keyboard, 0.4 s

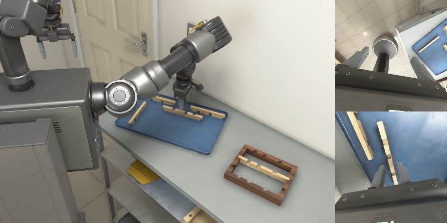R 77 872 1141, 0 100 0, -41 0 -91, 32. L -427 598 1110, 0 100 0, 99 0 13, 110. Base. Camera 938, 1 62 78, 100 -1 0

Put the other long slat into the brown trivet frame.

R> a1 f20 w2
